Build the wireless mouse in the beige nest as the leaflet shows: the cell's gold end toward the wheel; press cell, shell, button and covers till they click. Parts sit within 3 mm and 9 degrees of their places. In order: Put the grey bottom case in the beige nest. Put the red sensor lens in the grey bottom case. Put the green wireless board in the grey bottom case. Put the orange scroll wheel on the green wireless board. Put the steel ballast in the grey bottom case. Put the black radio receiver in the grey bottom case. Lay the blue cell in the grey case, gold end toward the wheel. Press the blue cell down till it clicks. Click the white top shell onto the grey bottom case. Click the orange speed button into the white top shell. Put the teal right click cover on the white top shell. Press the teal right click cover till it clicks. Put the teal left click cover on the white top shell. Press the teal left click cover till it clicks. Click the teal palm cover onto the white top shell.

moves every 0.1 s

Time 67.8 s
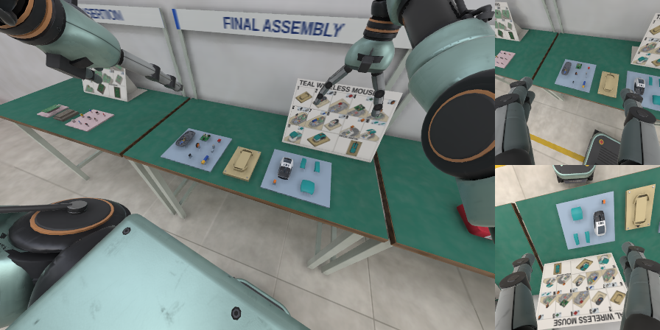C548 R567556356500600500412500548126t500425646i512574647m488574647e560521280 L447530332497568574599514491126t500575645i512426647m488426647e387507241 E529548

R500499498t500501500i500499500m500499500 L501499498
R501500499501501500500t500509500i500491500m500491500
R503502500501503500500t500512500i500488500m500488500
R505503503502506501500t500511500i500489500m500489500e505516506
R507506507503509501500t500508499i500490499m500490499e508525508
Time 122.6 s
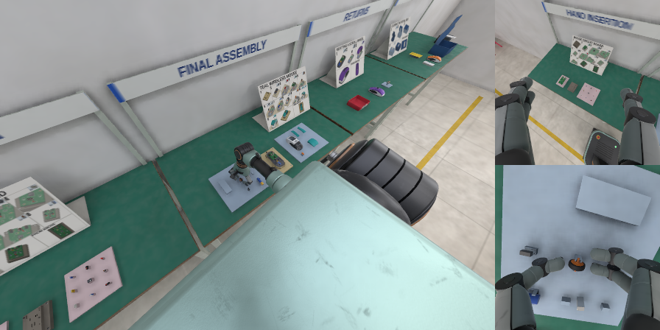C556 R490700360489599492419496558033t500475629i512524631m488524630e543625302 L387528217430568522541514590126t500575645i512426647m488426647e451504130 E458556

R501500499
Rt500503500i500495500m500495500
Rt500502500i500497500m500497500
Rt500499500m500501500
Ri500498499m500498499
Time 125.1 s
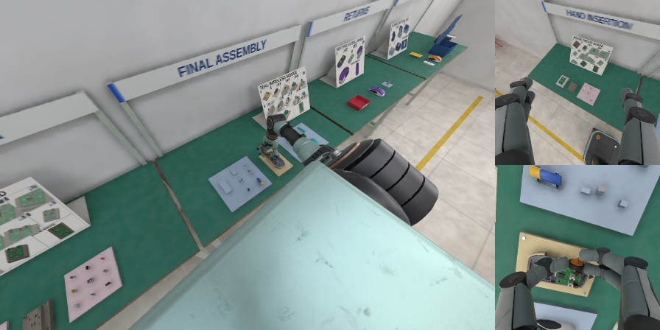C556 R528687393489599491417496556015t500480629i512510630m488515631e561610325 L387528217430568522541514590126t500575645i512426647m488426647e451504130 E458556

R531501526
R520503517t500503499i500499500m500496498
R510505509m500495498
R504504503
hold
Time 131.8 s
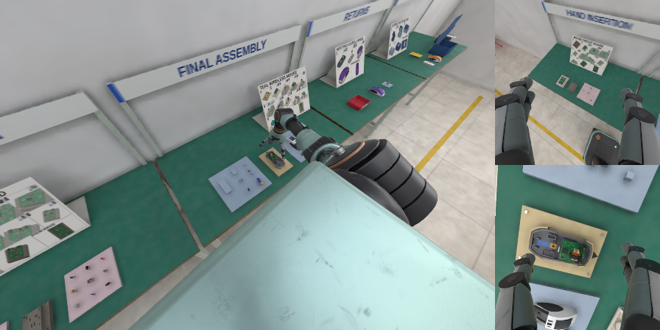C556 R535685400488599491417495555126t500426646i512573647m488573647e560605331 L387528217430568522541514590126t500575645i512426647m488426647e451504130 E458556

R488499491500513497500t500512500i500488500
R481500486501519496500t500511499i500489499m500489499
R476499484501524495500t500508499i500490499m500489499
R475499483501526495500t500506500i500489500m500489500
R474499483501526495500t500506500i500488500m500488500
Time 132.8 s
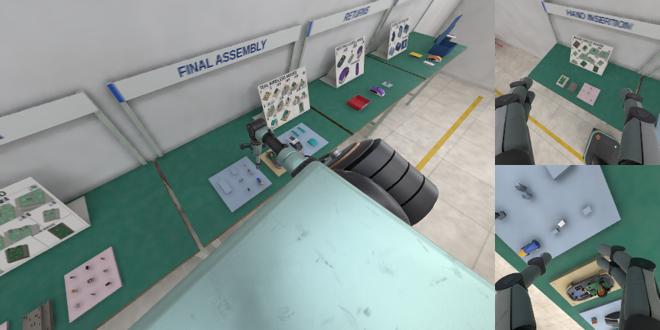C556 R510685384503600499491502600066t500453646i512536647m488535647e551617319 L387528217430568522541514590126t500575645i512426647m488426647e451504130 E458556

R474501483502526495500t500509500i500488500m500488500
R476506484501524495500t500509500i500488500m500488500
R479511486500522495500t500511500i500488500m500488500
R487513491501514497500t500512500i500495500m500495500
R495512496t500512500i500495500m500495500
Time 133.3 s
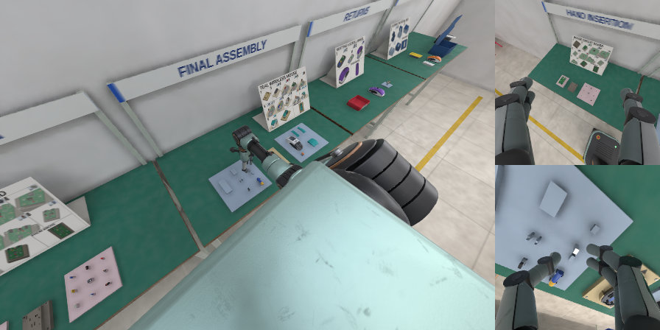C556 R500689378510599498526499597038t500466646i512521647m488521647e539620314 L387528217430568522541514590126t500575645i512426647m488426647e452504130 E458556

R500507498500501500500t500512500i500497500m500497500
Rt500504500i500498500m500498500
Rt500511496i500489497m500490497
Rt500505500i500499500m500499500
Rt500510497i500493498m500494498
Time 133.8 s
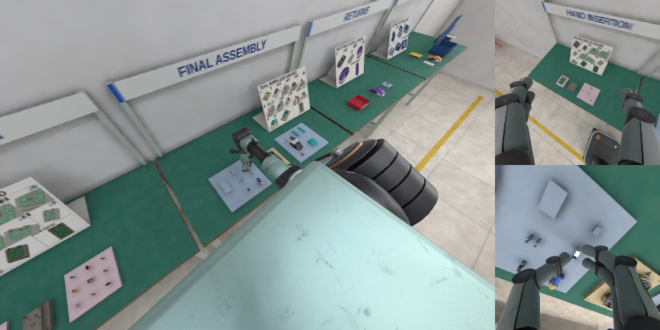C556 R500691378511599498527499596017t500480644i512514645m488514645e538620314 L387528217430568522541514590126t500575645i512426647m488426647e451504130 E458556

Rt500498501i500504501m500504501
Rt500499501m500503501
hold
hold
hold
R500506500500499500500
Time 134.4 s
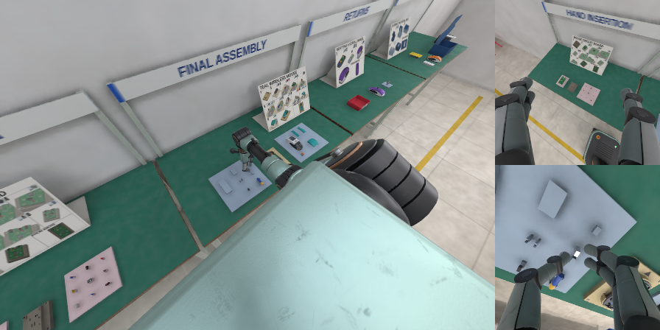C556 R500691378511599498527499596020t500480645i512518646m488518646e538620314 L387528217430568522541514590126t500575645i512426647m488426647e451504130 E458556

R500513500500498500500
R500514499
R500511499
R500506499
hold
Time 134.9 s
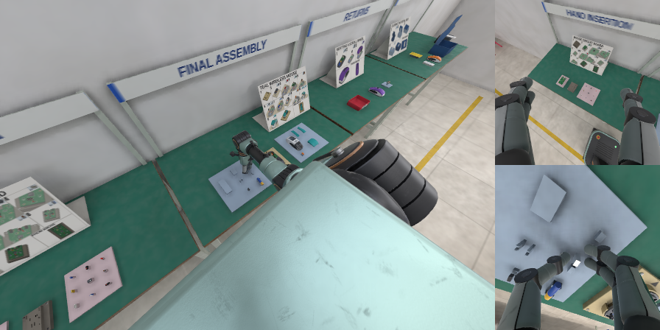C556 R500698378511599498525499597020t500481645i512518646m488518646e535620314 L387528217430568522541514590126t500575645i512426647m488426647e452504130 E458556

hold
hold
Rt500504500i500497500m500496500
Rt500505500i500496500m500495500
hold
Rt500505500i500496500m500495500
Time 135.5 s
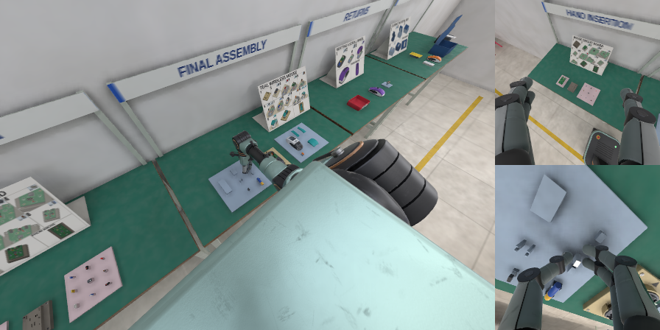C556 R500698378511599498525499597013t500485645i512515646m488514647e535620314 L387528217430568522541514590126t500575645i512426647m488426647e451504130 E458556

Rt500505500i500496500m500495500
Rt500505500i500496500m500495500
Rt500505500i500496500m500495500
Rt500505500i500496500m500495500
Rt500499500i500496500m500500499
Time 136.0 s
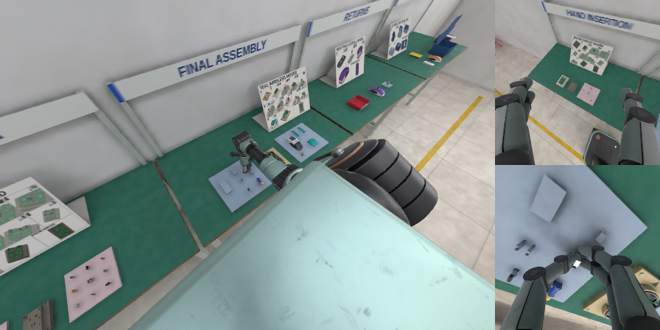C556 R500698378511599498525499597002t500490646i512510646m488509647e535620314 L387528217430568522541514590126t500575645i512426647m488426647e451504130 E458556

Ri500496500m500500499
Rt500502499i500498500m500497499
Rt500506498i500499499m500495499
Rt500510497i500497498m500493498
Rt500508497
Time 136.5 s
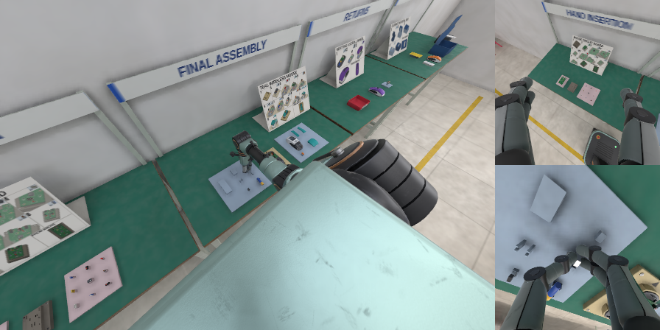C556 R500698378511599498525499597000t500491645i512506646m488509647e535620314 L387528217430568522541514590126t500575645i512426647m488426647e451504130 E458556

Rm500492497
R501498499t500505498
R500490499
R498482498502500502500
R491481490508499508500
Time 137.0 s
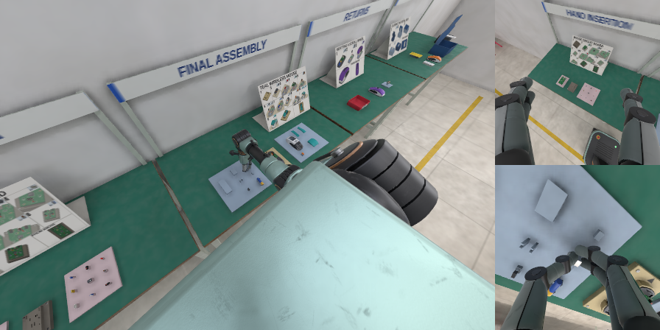C556 R499694378510600499525498597000t500492645i512504645m488510647e537621313 L387528217430568522541514590126t500575645i512426647m488426647e452504130 E458556

R484484480514499514500
R478491474518500518500
R475496471520500520500
R474499471521500520500
R473500472521500521500
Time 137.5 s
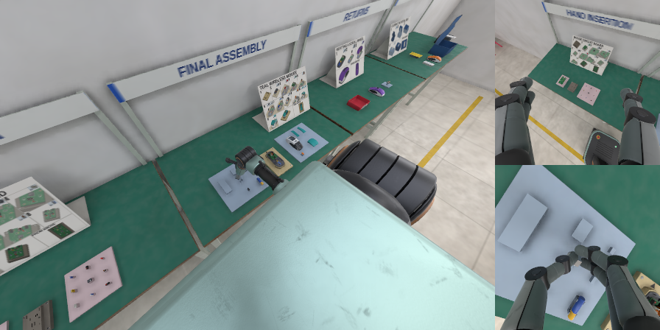C556 R487690366479593531528475593000t500492645i512504645m488510647e551628289 L387528217430568522541514590126t500575645i512426647m488426647e451504130 E458556

R473501474521499521500
R474501474521499521500
R475502474520499520500
R477503475519500519500
R483505482514500514500
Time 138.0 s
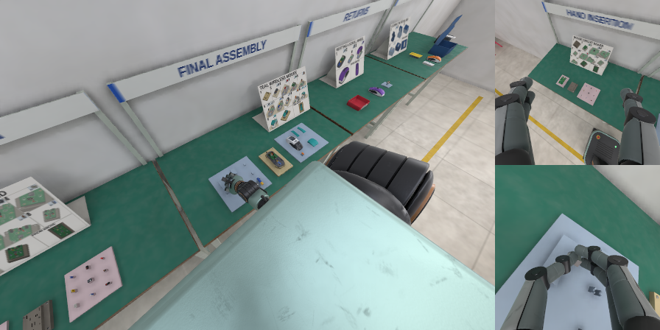C556 R472690354450563560540456580000t500492645i512504645m488509647e552628263 L387528217430568522541514590126t500575645i512426647m488426647e451504131 E458556

R490506490508499508500
R496504497503499504500
R499502500501500502500
hold
hold
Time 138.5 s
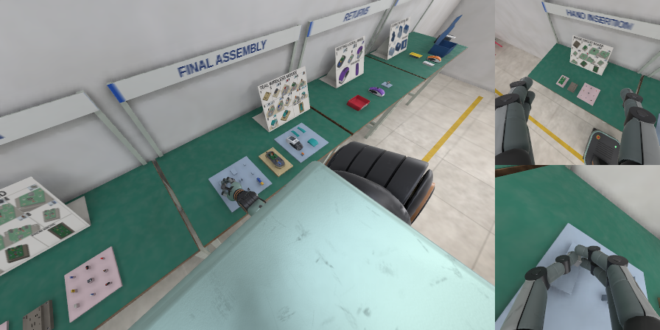C556 R469692351445554564544453577000t500492645i512504645m488509647e550628260 L387528217430568522541514590126t500575645i512426647m488426647e451504130 E458556

R501499500
hold
hold
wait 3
R501500501
hold
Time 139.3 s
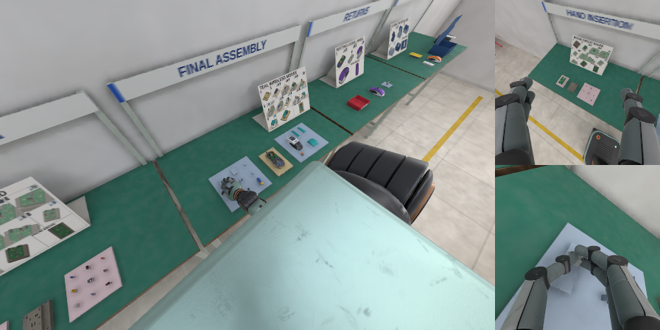C556 R470692351445554564544453577000t500492645i512504645m488509647e550628260 L387528217430568522541514590126t500575645i512426647m488426647e451504130 E458556

hold
hold
R500505500
R500509499m500491496
R500510499
R500507500
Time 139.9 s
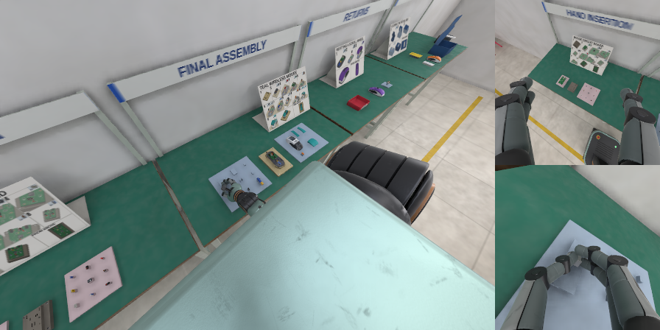C556 R469695351445554564544453577000t500492645i512504645m488509647e549628261 L387528217430568522541514590126t500575645i512426647m488426647e451504130 E458556

hold
hold
hold
Rt500503499m500493498
R501500500t500501499m500498499
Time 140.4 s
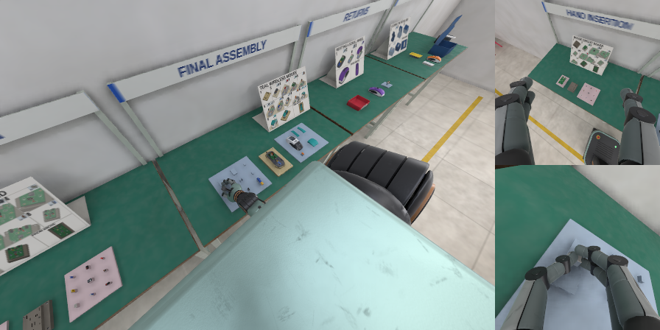C556 R469695351445554564544453577000t500492645i512504645m488509647e549628261 L387528217430568522541514590126t500575645i512426647m488426647e451504130 E458556

Rt500499500i500501500m500501500
Rt500498500i500503500m500502500
Rt500497500i500504500m500503500
Rt500496500i500505501m500504500
Rt500489500i500511501m500509499
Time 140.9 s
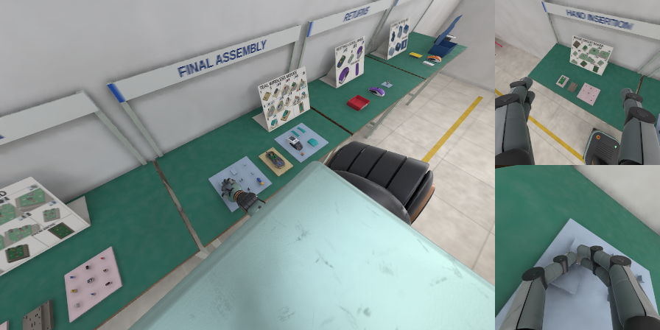C556 R469696351445554564544453577005t500489645i512508645m488513647e549628261 L387528217430568522541514590126t500575645i512426647m488426647e451504130 E458556

Rt500489500i500511501m500507499
Rt500489500i500509501
Rt500490501i500505501
Rt500491501i500503501
Rt500492502
Rt500492502
Rt500492503
hold
R501502499t500492503
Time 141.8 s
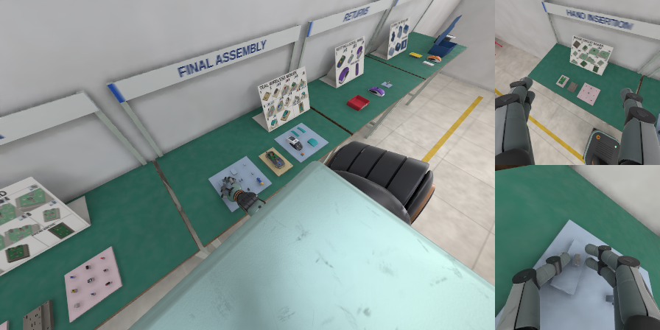C556 R469695351445554564544453577022t500480644i512519647m488520646e549628261 L387528217430568522541514590126t500575645i512426647m488426647e451504131 E458556

R501496499t500492503
R500490500t500495502
R500487500t500501500
R500488500t500505499
Rt500506499
